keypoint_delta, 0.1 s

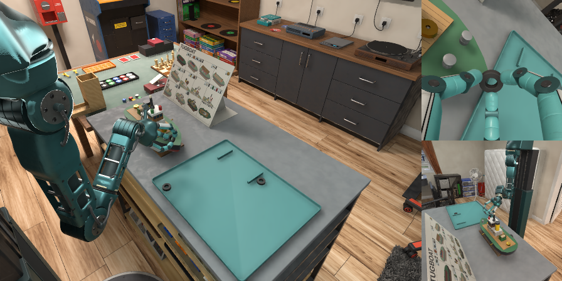R -156 622 787, 62 63 47, 69 -14 -71, 26, tips 0 -23 152, 19 11 152, -17 10 151. Base. Camera 1586, 0 63 78, 100 0 0

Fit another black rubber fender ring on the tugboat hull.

R433516522524470504504469527t500514494i486492493m513491493 B500500500
